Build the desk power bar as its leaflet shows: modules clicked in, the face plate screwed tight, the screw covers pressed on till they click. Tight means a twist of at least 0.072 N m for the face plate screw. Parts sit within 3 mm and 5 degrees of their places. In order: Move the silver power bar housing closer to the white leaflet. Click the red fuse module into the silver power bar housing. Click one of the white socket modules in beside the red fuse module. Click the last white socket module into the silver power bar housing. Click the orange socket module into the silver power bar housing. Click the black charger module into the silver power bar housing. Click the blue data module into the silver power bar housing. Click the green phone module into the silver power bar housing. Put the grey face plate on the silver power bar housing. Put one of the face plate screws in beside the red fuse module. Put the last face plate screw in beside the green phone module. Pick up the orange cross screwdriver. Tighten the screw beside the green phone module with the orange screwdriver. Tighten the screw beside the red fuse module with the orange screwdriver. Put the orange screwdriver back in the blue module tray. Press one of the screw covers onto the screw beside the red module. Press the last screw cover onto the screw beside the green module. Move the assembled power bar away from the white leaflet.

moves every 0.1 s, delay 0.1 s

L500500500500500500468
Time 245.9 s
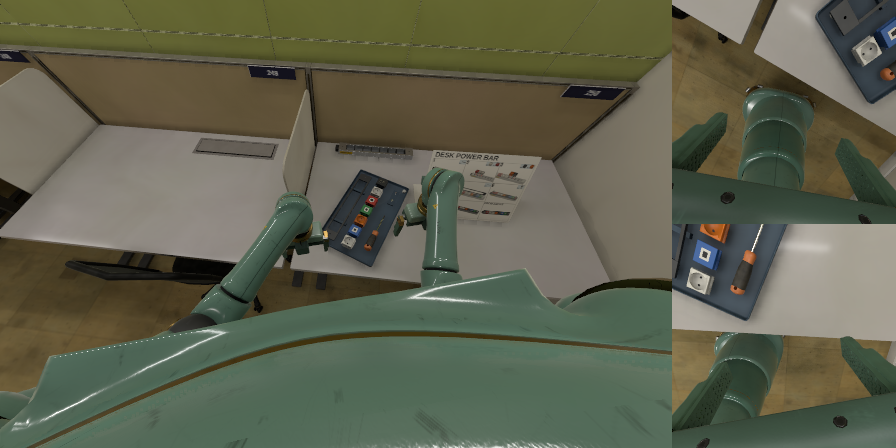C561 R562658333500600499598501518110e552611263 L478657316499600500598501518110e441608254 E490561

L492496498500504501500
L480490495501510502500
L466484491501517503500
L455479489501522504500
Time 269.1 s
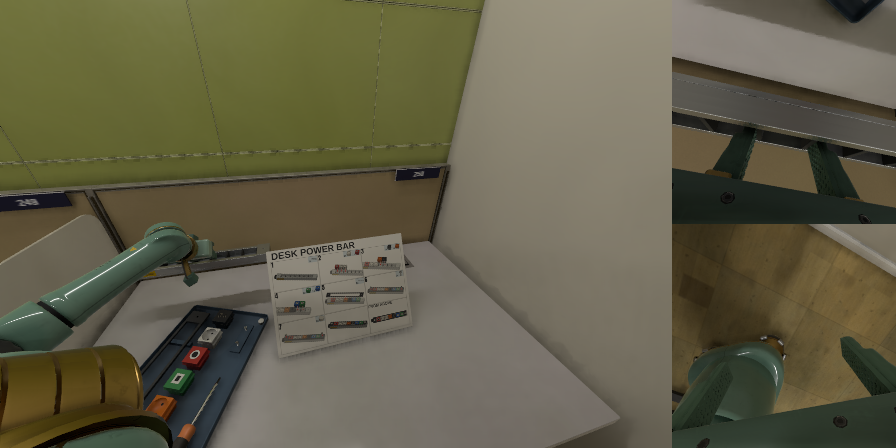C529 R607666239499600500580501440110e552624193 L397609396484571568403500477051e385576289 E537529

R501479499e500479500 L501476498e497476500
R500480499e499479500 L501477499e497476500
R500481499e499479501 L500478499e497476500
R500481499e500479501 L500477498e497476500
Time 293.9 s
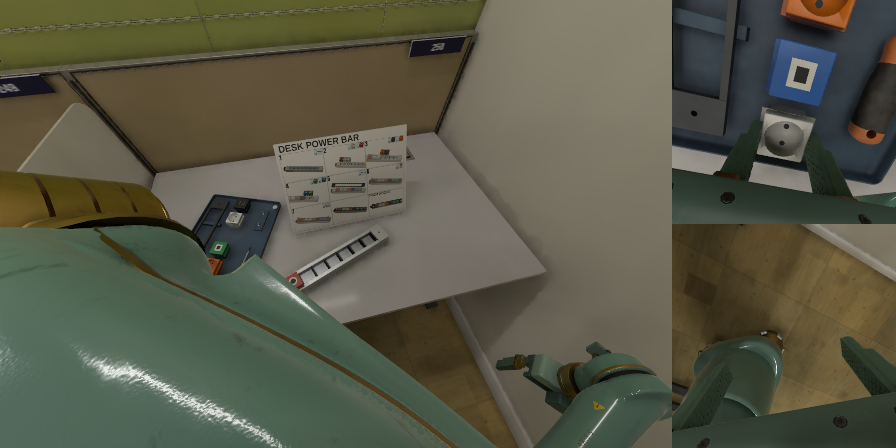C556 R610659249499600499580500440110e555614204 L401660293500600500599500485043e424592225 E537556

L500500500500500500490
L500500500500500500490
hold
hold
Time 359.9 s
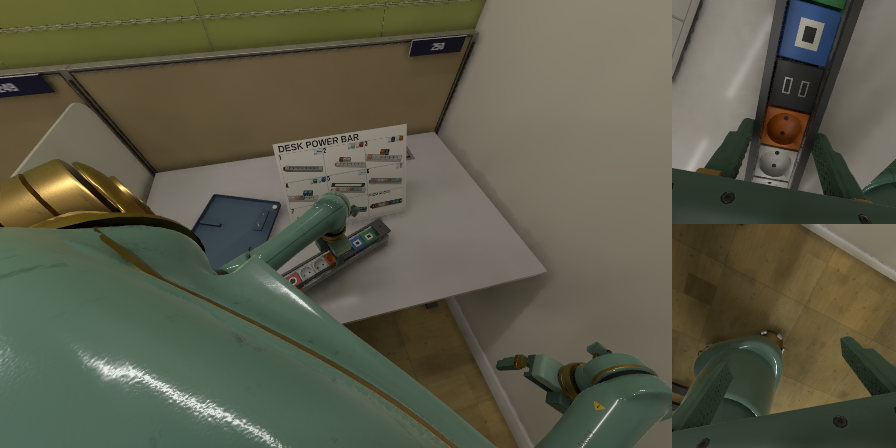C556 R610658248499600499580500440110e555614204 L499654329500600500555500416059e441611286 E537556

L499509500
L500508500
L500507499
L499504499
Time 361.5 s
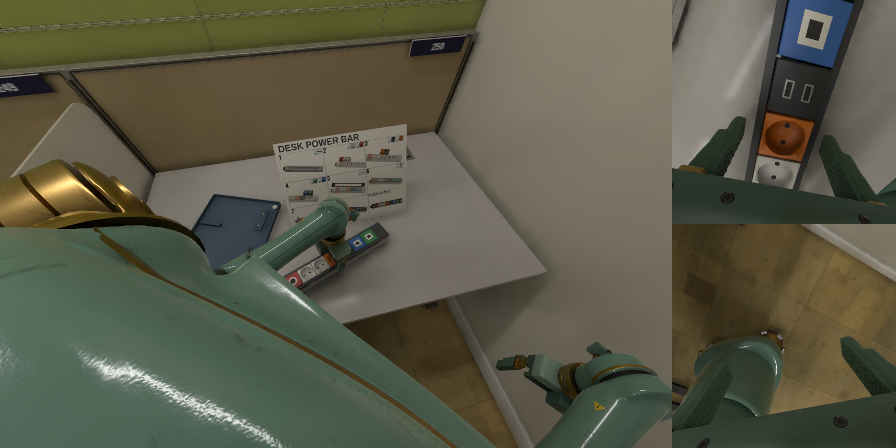C556 R610658248499600499580500440110e555614204 L499658329500600500555500416075e440611286 E537556

L500484499
L494475501500500500460
L479475506500501500460
L464480511500501500463
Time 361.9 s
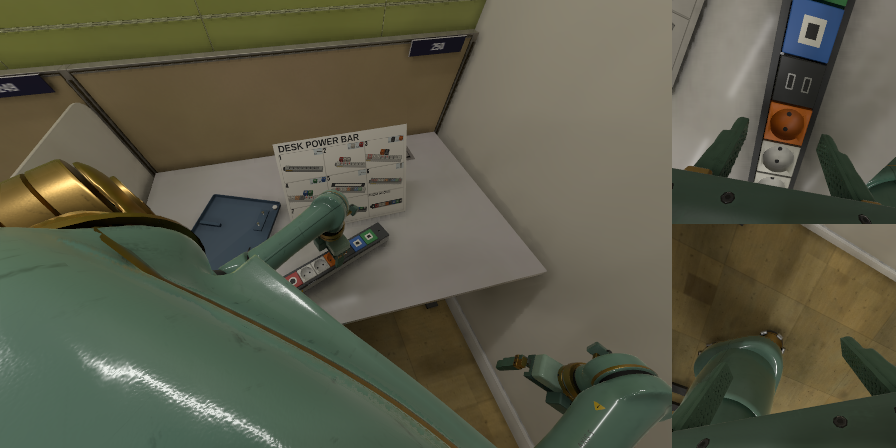C556 R610658248499600499580500440110e555614204 L497650329500600501554500416054e440611286 E537556

L454489514499501500500
L450496516e465489500
L449499517e467488497
L450499517e469488496
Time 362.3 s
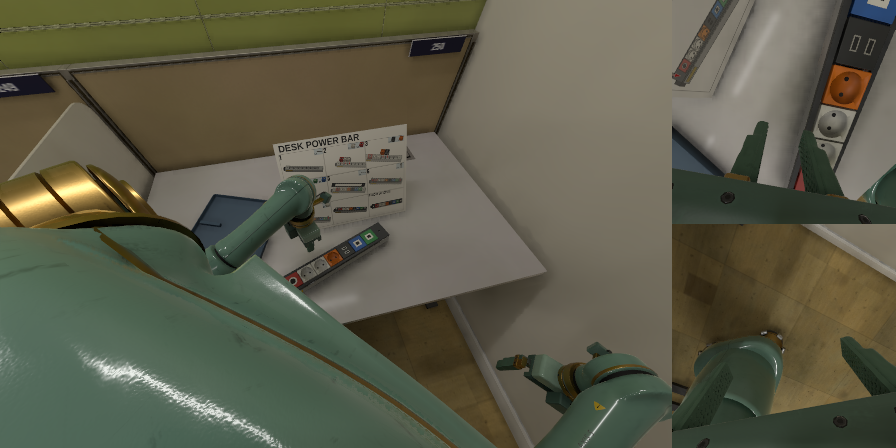C556 R610658248499600499580500440110e555614204 L477646335501600500553500415033e428608286 E537556

L450499517500501500500e471487496
L451500519e475488496
L453502522500501501500e482490500
L455505527501502501500e488492505
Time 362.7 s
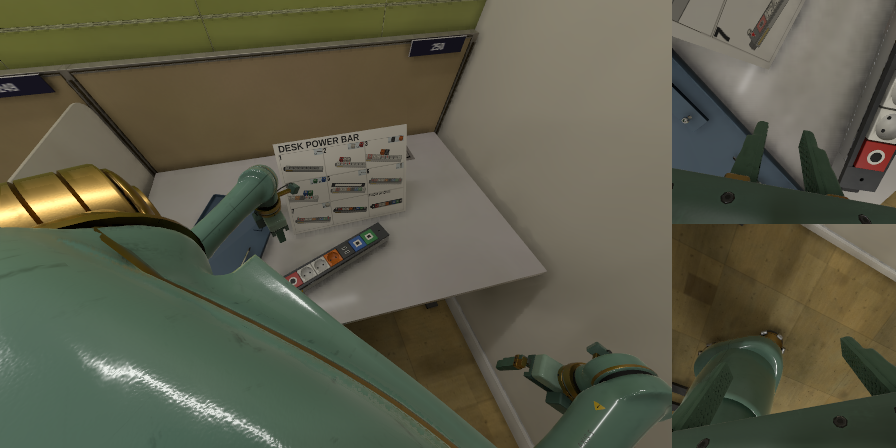C556 R610658248499600500580500440110e555614204 L456646343501600500552499415033e415603284 E537556

L459507532e493493511
L464509535e499495516
L469513535500501500500e504496519
L476517529e506498518
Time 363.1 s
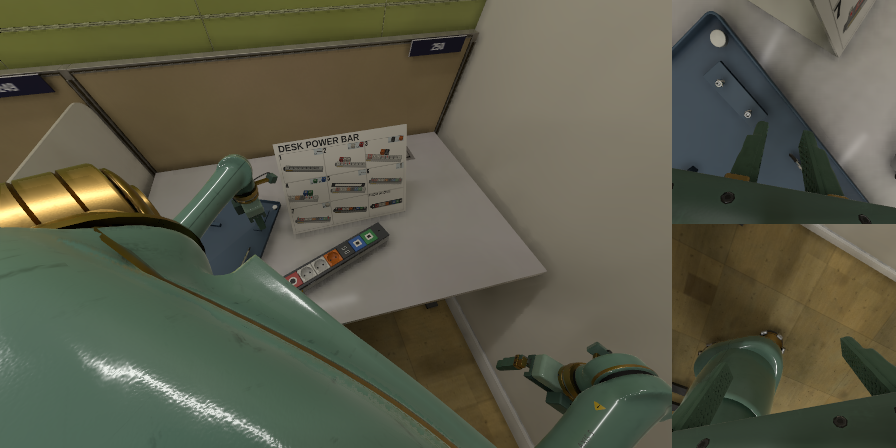C556 R610658248500600499580500440110e555614204 L439650357501600500551499414033e412599288 E537556

L485520519e507501511
L493518509
L499510502501500501500
hold
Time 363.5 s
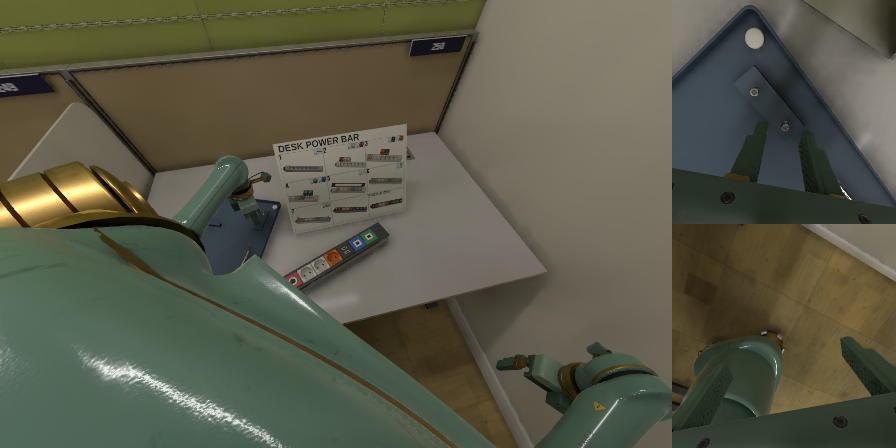C556 R610658248499600499580500440110e555614204 L432657364501600499550499413033e414599294 E537556

hold
L500500500
L500502500500500500488
L501508500
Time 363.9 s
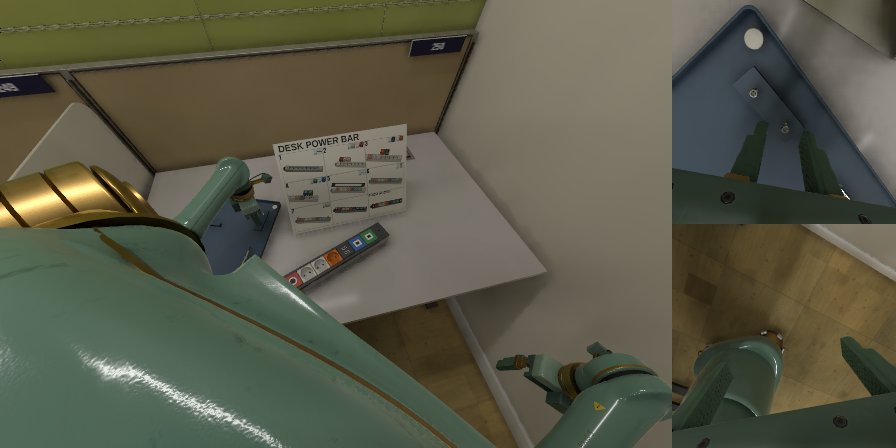C556 R610658248499600499580500440110e555614204 L433658364500600500550500413033e415599294 E537556

L501511499501500501500
L500510499
L500507499
hold
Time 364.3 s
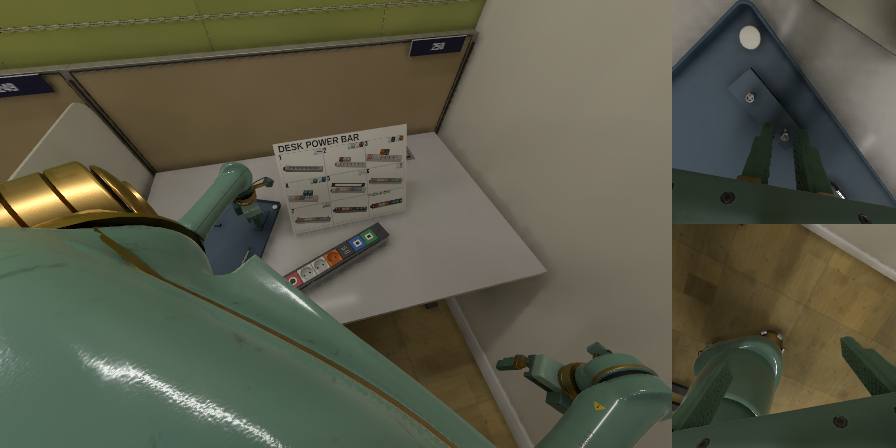C556 R610658248499600499580500440110e555614204 L433662364500600500550501413021e416600293 E537556

hold
L500499500500500500479
hold
hold
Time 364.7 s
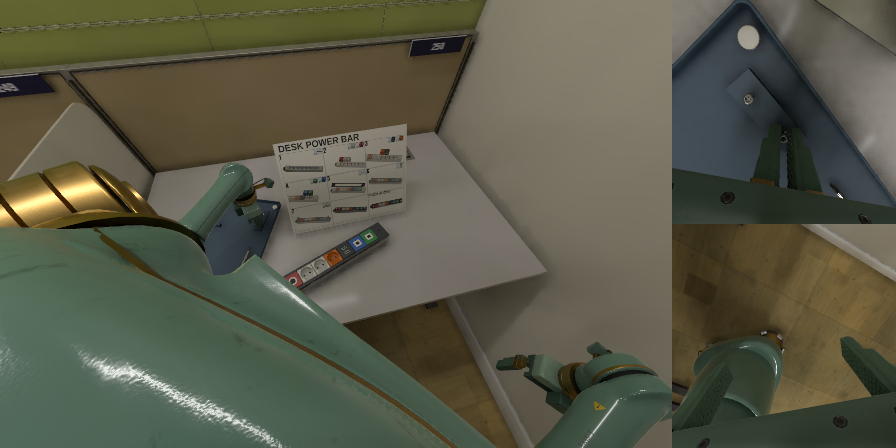C556 R610658248499600499580500440110e555614204 L433662364500600500550501413008e416600293 E537556

hold
hold
L500500499
hold
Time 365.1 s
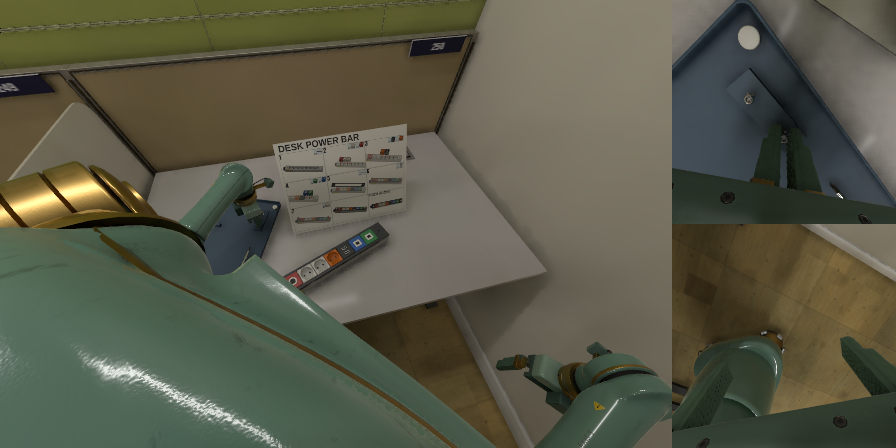C556 R610658248499600499580500440110e555614204 L433662364500600500550501413008e416600294 E537556

hold
L500486500
L501473499500499500500
L504470491500492500500
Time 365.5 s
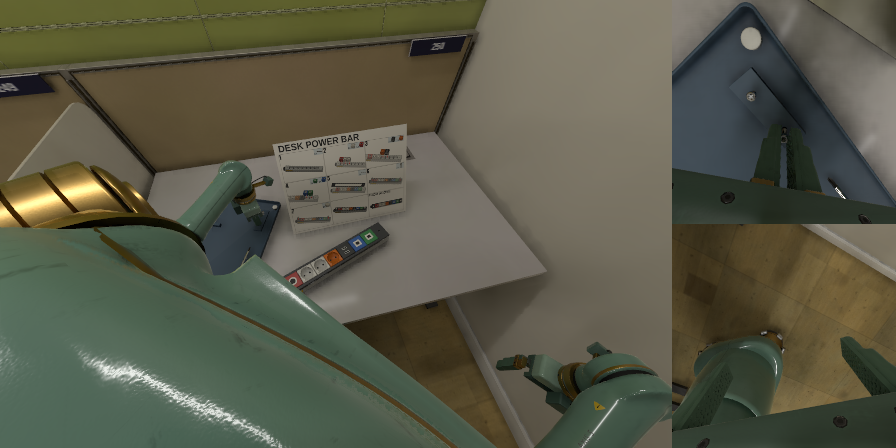C556 R610658248499600499580500440110e555614203 L433658364500600501550501414008e415600293 E537556

L507473482499485500500
L512482472499478500500e499506480
L515491466499472500500e504509473
L517495464499470500500e505509471
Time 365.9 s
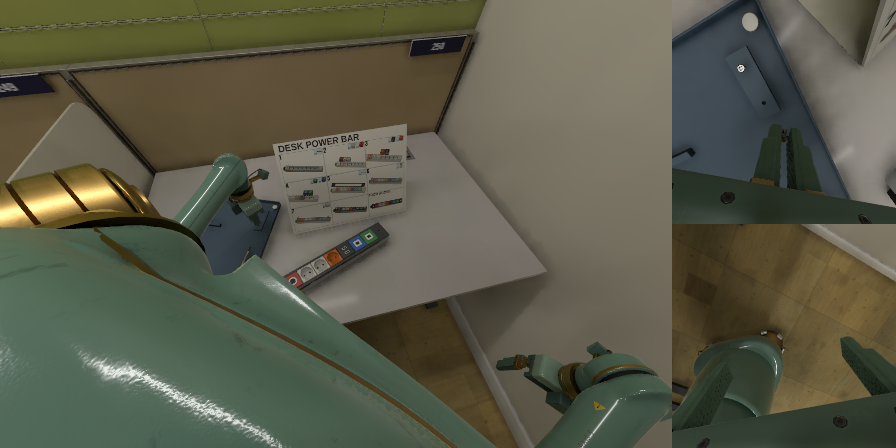C556 R610658248499600499580500440110e555614204 L437649355500600501571501429008e413600288 E537556

L516496464499470500500
L516496464499470500500
L517496463500469500500
L517496463500470499500e512507468
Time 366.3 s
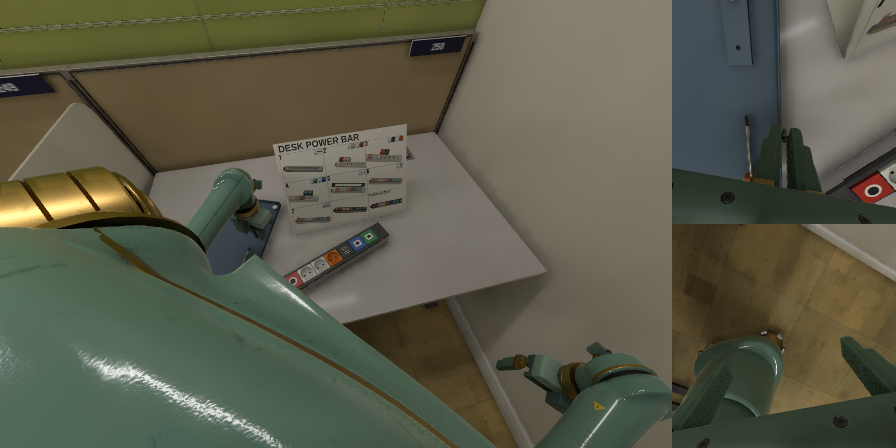C556 R610658248499600499580500440110e555614204 L444647340499600501594501467008e415603275 E537556

L517496463499470499500e515507467
L517496464499470500500e517506468
L516496464499470500500e519504467
L516496464499470500500e522502464
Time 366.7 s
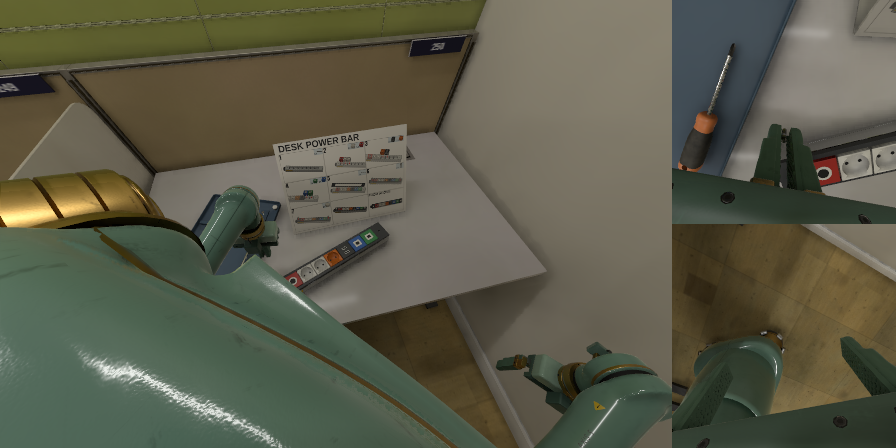C556 R610658248499600499580500440110e555614204 L451646324500600501599500512008e421606261 E537556

L516496464499470500500e525500463
L516497466500471501500e527498462
L515499468500473501500e525495464
L510507477500481500500
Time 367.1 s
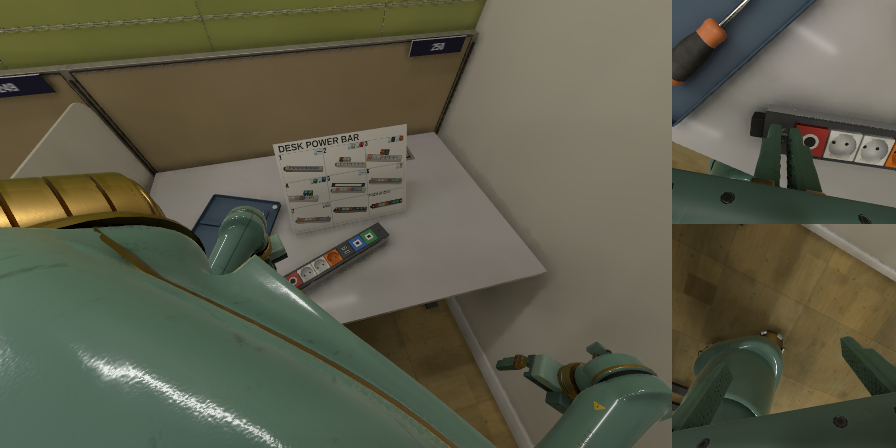C556 R610659248499600499580500440110e555614204 L459644309500600501584500554008e431606244 E537556

L505514487500491500500
L502511495
hold
L500500500
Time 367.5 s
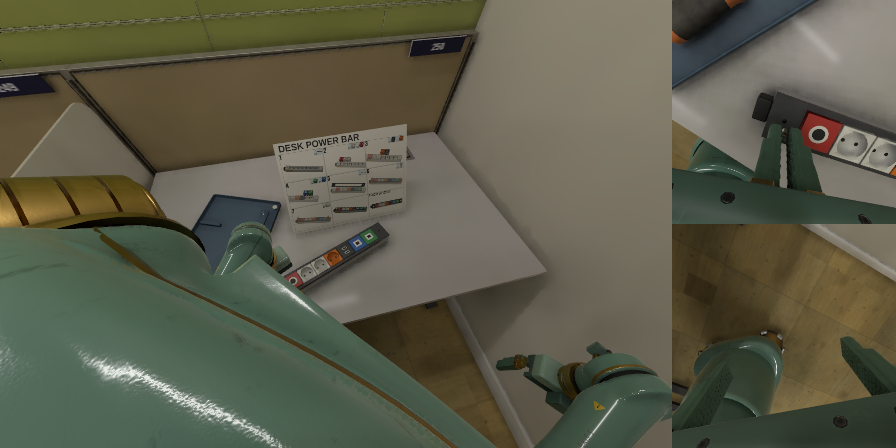C556 R610658248499600499580500440110e555614204 L461648304500600500577500564008e433604237 E537556

hold
hold
L500503500500499500500
L500505500
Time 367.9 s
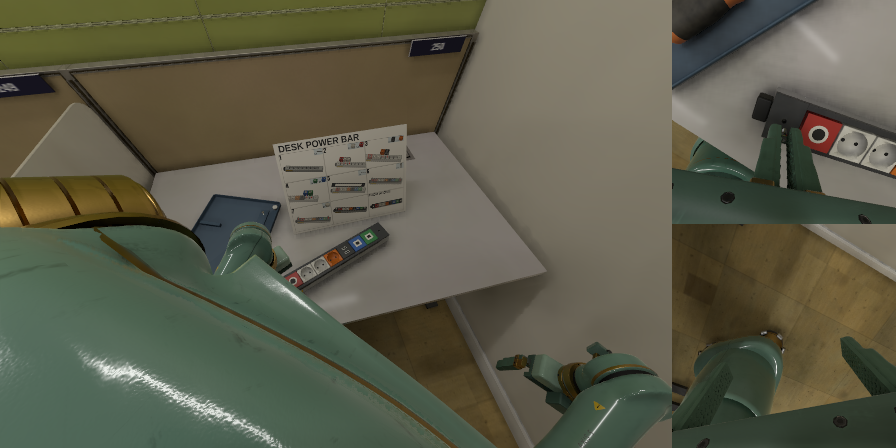C556 R610658248499600499580500440110e555614204 L461648304500600500577500564008e433604237 E537556

L500505500
L500505500
L500505500
L500505500
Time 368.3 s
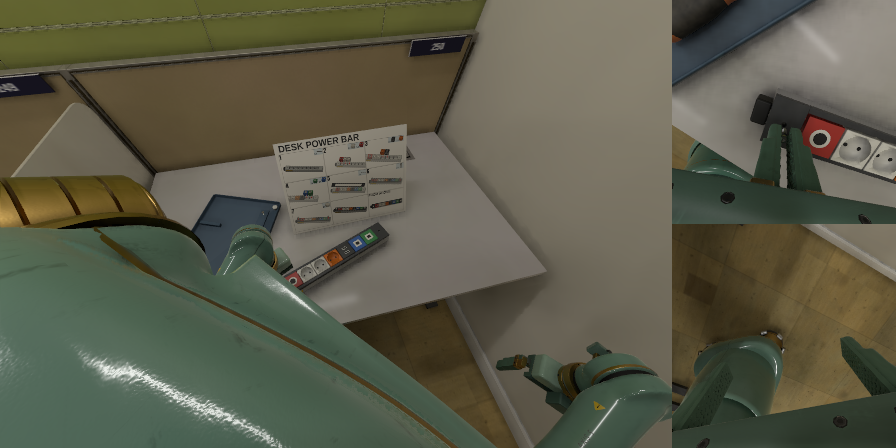C556 R610658248499600499580500440110e555614204 L461651304500600500576500565008e432603237 E537556

L500505499
L500504499
L500503500
L500503500
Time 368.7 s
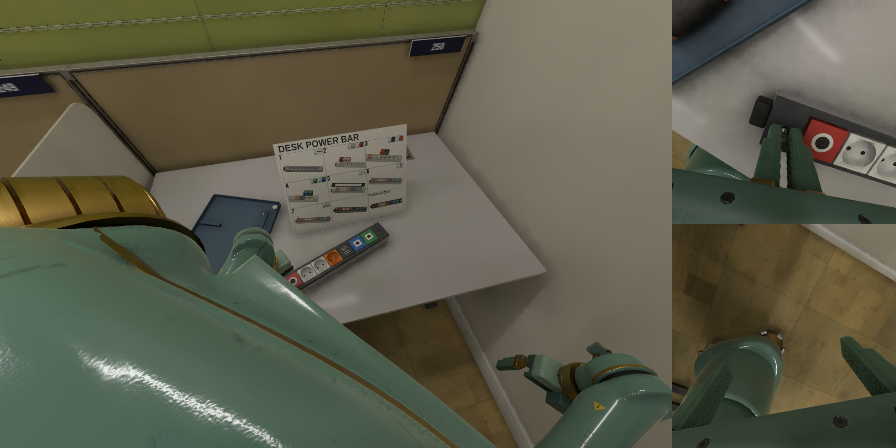C556 R610658248499600499580500440110e555614204 L461653304500600500576500565008e431603237 E537556

L500502500
L500502500
L500503500
L500503500
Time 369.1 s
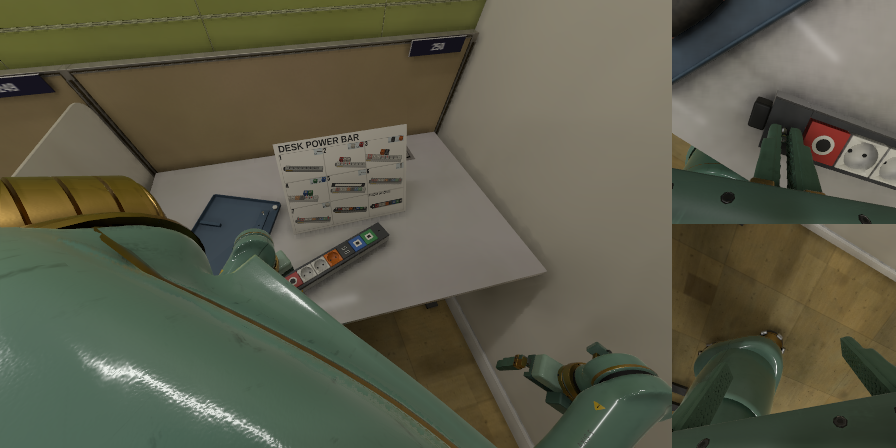C556 R610658248499600499580500440110e555614204 L461654304500600500576500565008e431603237 E537556

L500503499
L500503499
L500502500
L500502500
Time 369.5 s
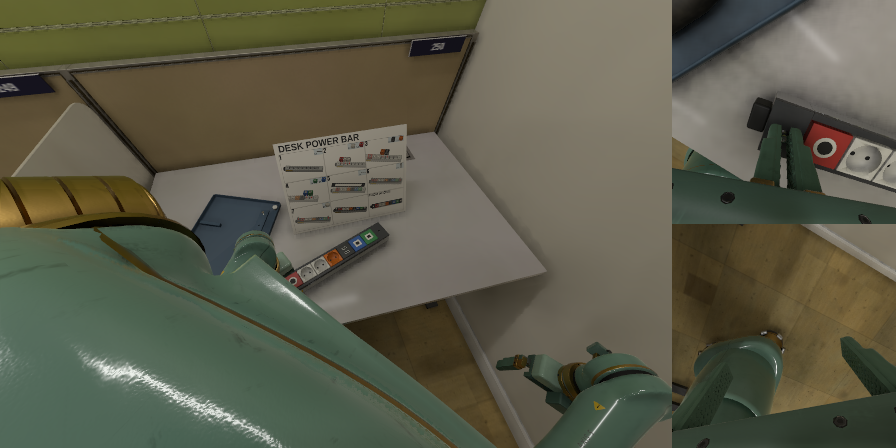C556 R610658248499600499580500440110e555614204 L461656304500600500576500565008e430603237 E537556

L500502500
L500502500
hold
hold
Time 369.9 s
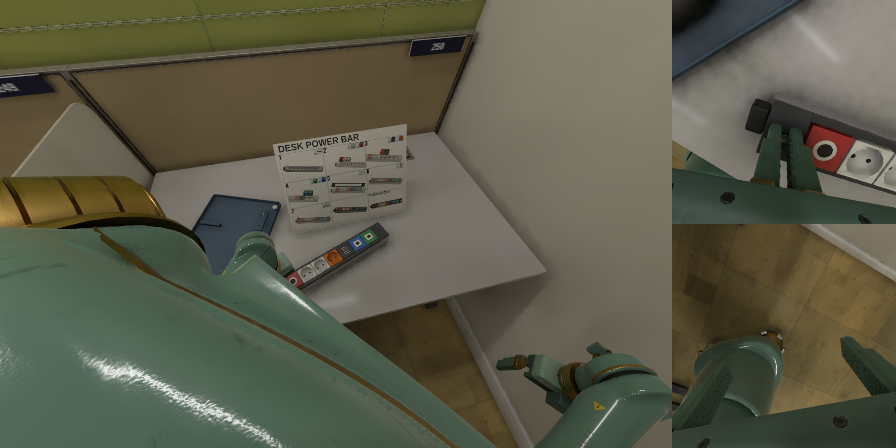C556 R610658248499600499580500440110e555614204 L461657304500600500576500565008e430603237 E537556

hold
hold
hold
hold
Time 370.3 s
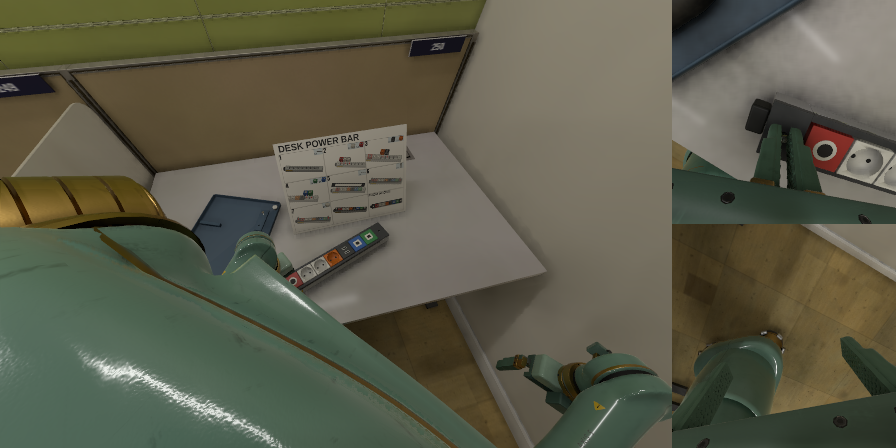C556 R610658248499600499580500440110e555614204 L461657304500600500576500565008e430603237 E537556

hold
L500499500500523499500
L500499500500546499500
L499499500500554499500
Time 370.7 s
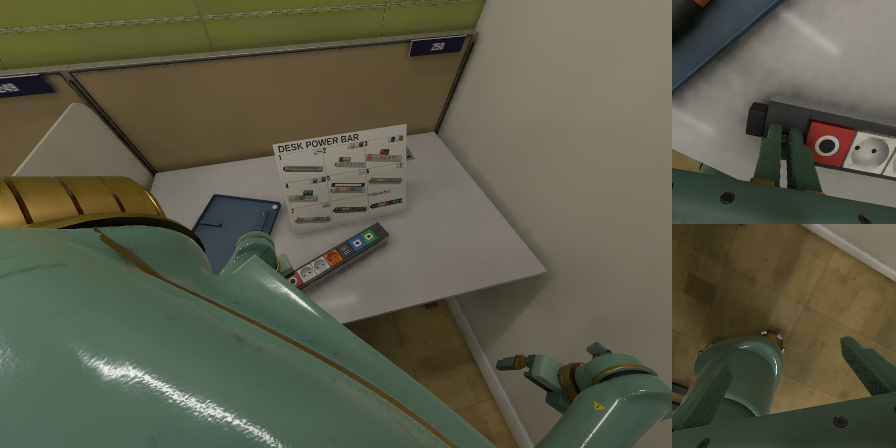C556 R610659248499600499580500440110e555614204 L461657304501600500589499545008e426602239 E537556

L499499500500554500500
L499499500500555500500
L499499500500551500500
L499499500500531500500
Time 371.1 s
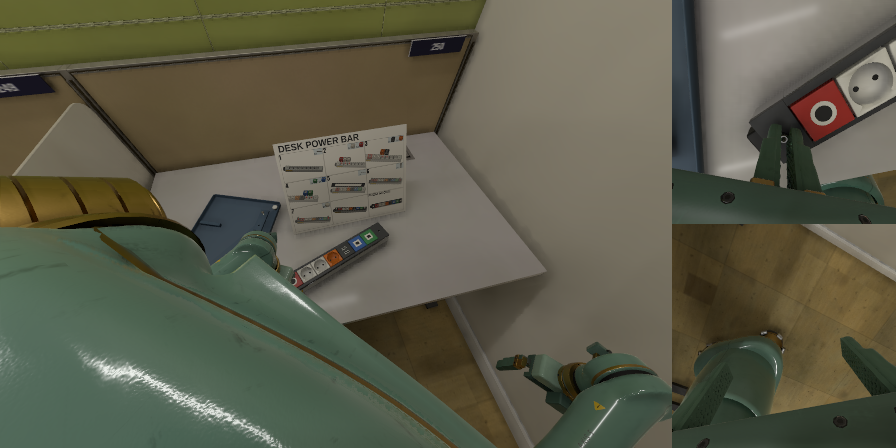C556 R610658248499600499580500440110e555614204 L461657304501600500594499467008e409598253 E537556

L498499500500512500500
hold
hold
L500500500500500500500
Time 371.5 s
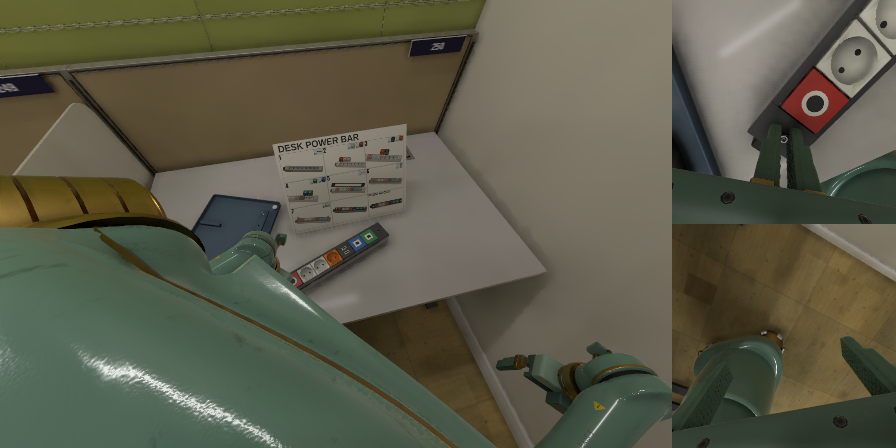C556 R610658248499600499580500440110e555614204 L461657303501600500586499449008e404595258 E537556

hold
hold
hold
L499500500500500500514
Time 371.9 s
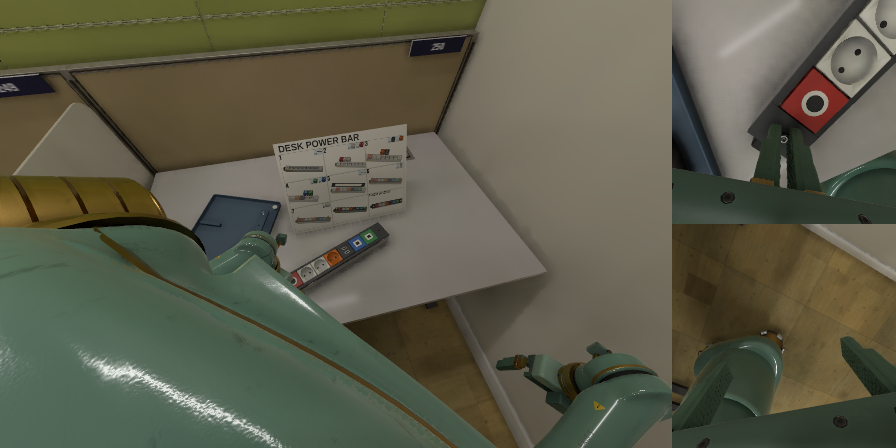C556 R610658248499600499580500440110e555614204 L461657304501600500586499449008e404595259 E537556

L499500500500500500507
L500499500
L500489500500499501500
L499476501500500501518
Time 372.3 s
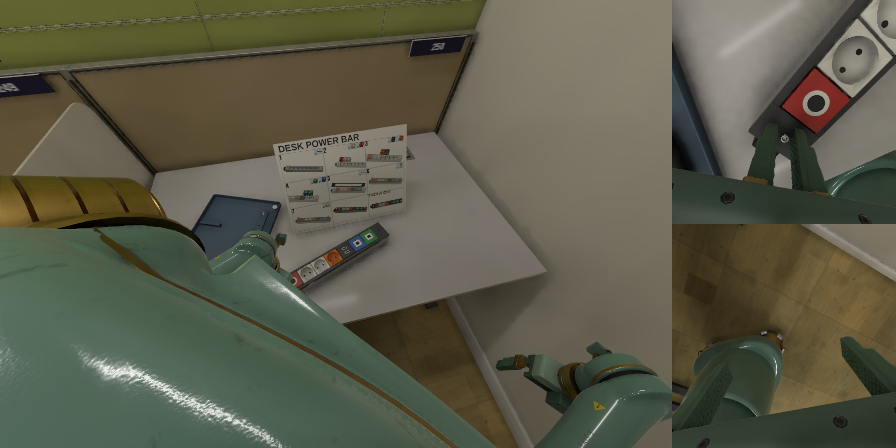C556 R610658248499600499580500440110e555614204 L461656303501600500586499449015e404595259 E537556

L494474513500503500500
L489480528500507500500
L485490540500511500500
L482498547500513500500e493494535
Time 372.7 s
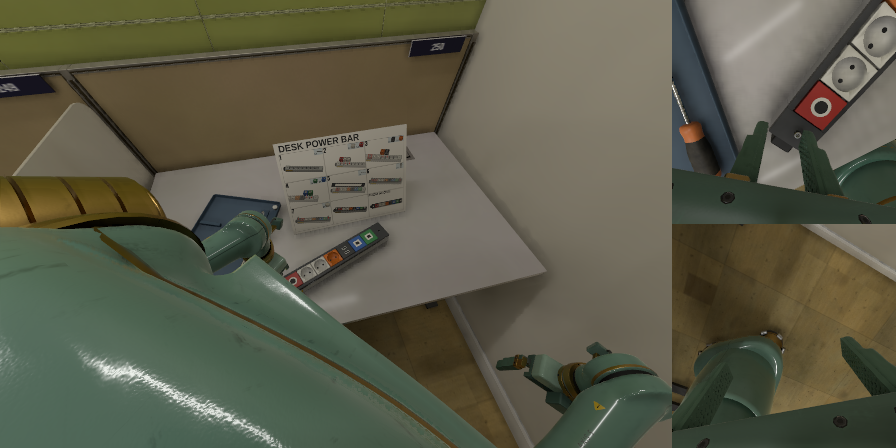C556 R610658248499600499580500440110e555614204 L458647312501600500582499443033e401594265 E537556

L482502549500513500500e497496532
L482503548500513500500e500496531
L481503548500513501500e501496529
L482503549501513500500e504496529
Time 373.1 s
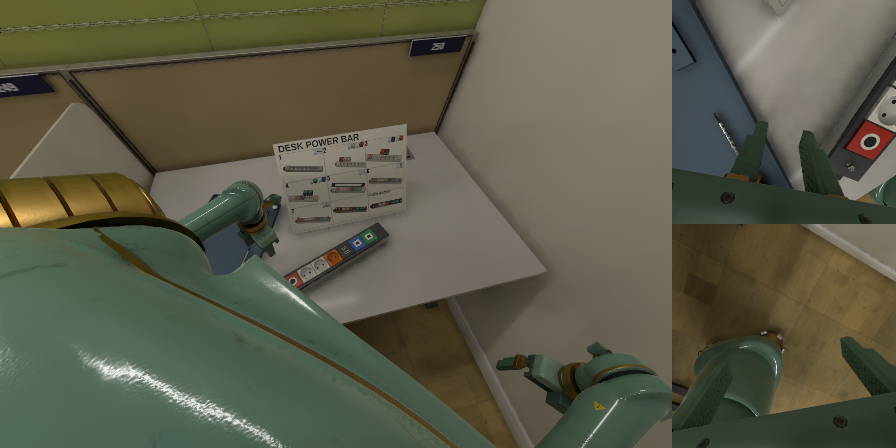C556 R610658248499600499580500440110e555614204 L450647333500600499569499428033e399591279 E537556

L482503549501513500500e506497528
L482503548501513500500e508498528
L482504548501514500500e510498528
L482504548501514501500e513498529
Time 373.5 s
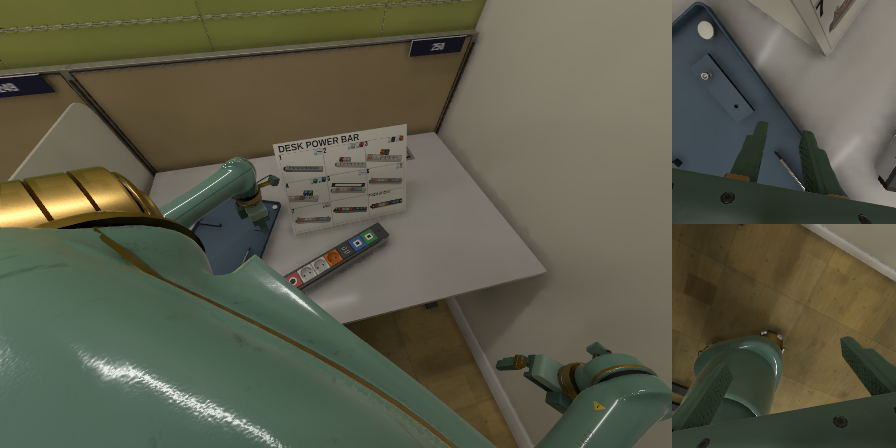C556 R610658248499600499580500440110e555614204 L442649354500600499553499416033e401590292 E537556

L483505546501513501500e515498529
L484507544501512500500e518499528
L488513531501509500500
L494519515
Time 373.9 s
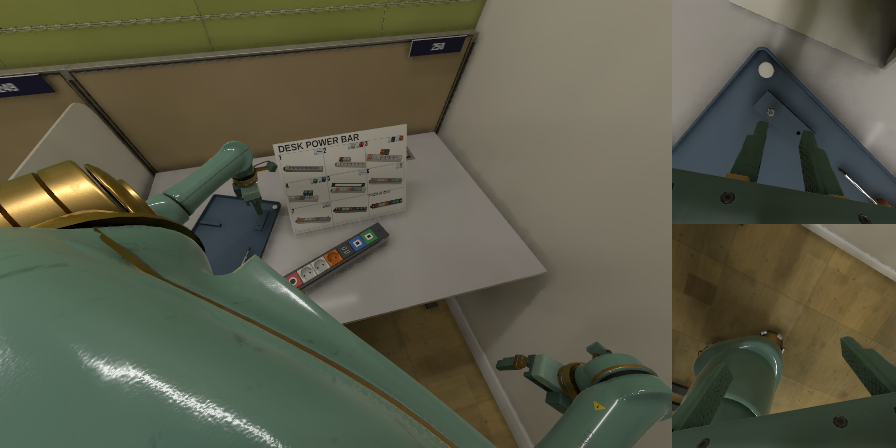C556 R610658248500600499580500440110e555614204 L434652374500600499537499407033e408589305 E537556

L498516504501501501500
hold
hold
hold
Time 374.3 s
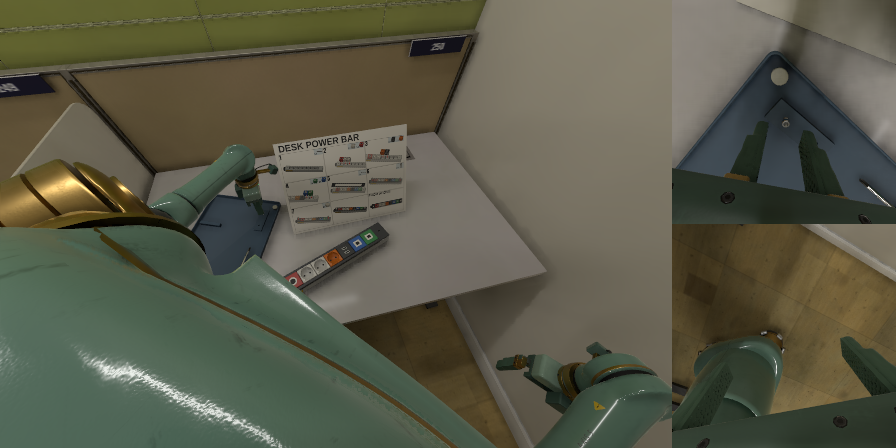C556 R610659248499600499580500440110e555614204 L433657376499600499535500406033e412590308 E537556

L503509500501500500488
L505516501
L504514501
L501508500
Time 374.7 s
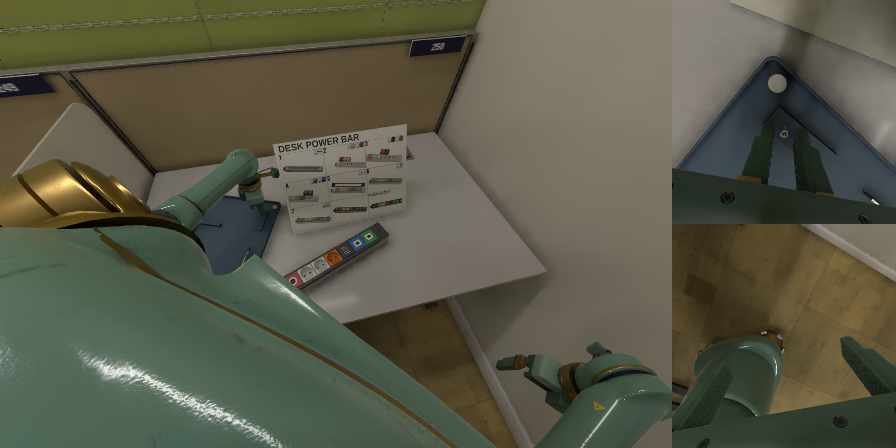C556 R610659248499600499580500440110e555614204 L435661376499600500535500406021e414592308 E537556

hold
hold
L500500500
L500500500500500499479
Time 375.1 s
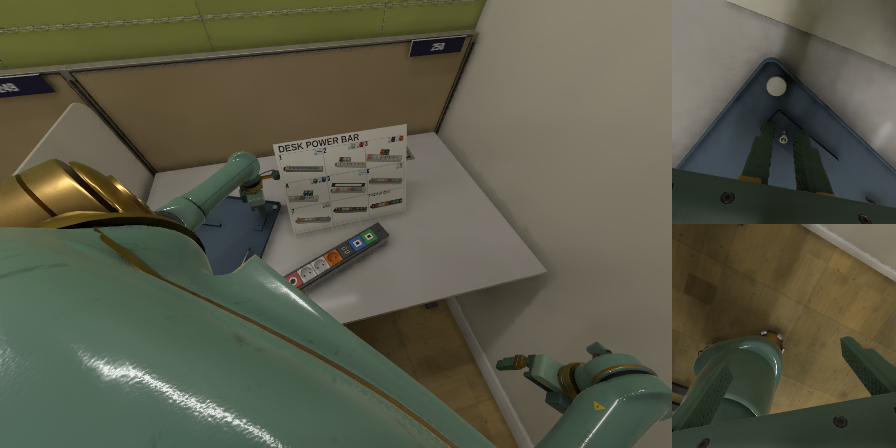C556 R610658248499600499580500440110e555614204 L435663376499600500535500406021e415592308 E537556

hold
hold
hold
hold
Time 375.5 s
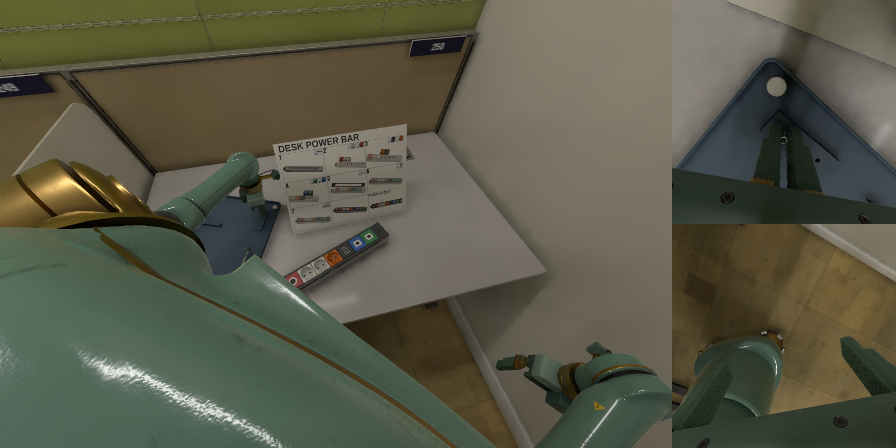C556 R610659248499600499580500440110e555614204 L435663376500600500535500406008e415592308 E537556

hold
L500486500
L501472498500499500500
L505465486500493500500
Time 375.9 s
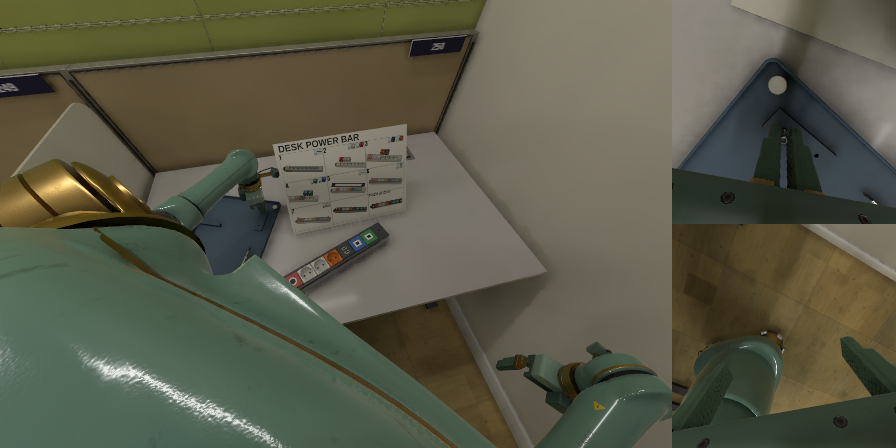C556 R610659248499600499580500440110e555614204 L435659376500600501535501406008e414592308 E537556

L510466473500485500500
L516472463499478500500e481497479
L523480458498473500500e487500480
L532486460499472500500e494502487
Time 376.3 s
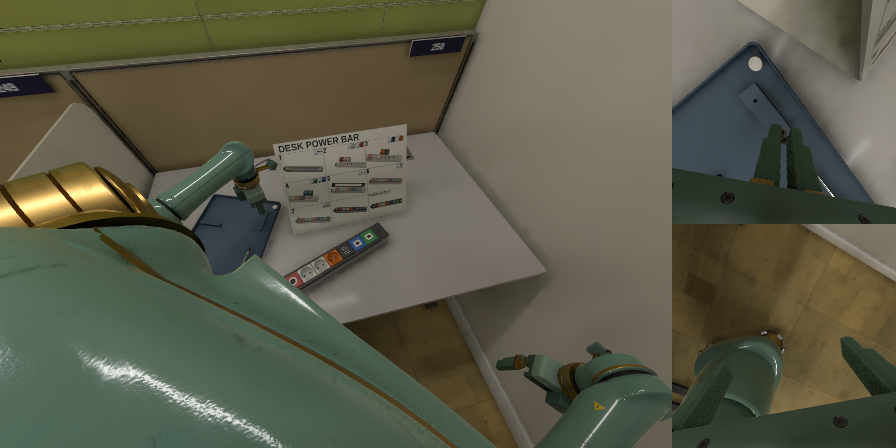C556 R610658248499600499580500440110e555614204 L440646364500600502557501418008e405589301 E537556

L540489466499472500500e502504497
L548492475499473499500e513507508
L553495483499475499500e522511515
L555498490499477499500e531514518
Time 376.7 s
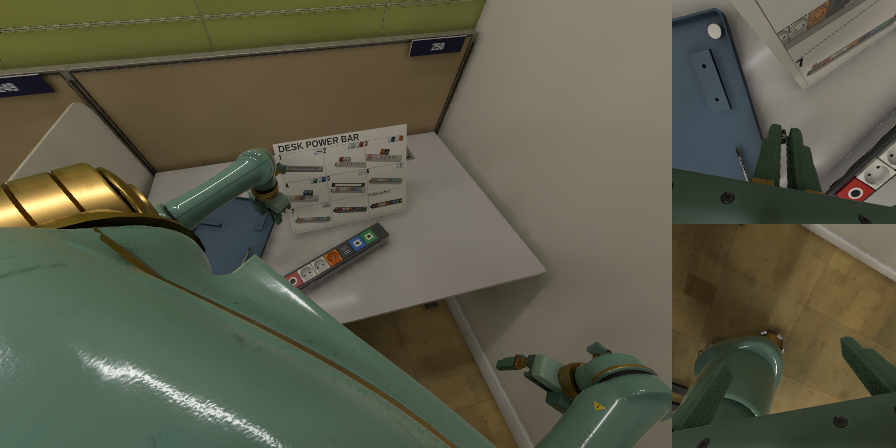C556 R610658248500600499580500440110e555614204 L458642351499600501585501447008e406591299 E537556

L556499496499478499500e538515519
L556500500500479499500e544515518
L555501502500479500500e547514515
L555502503500479500500e549512512
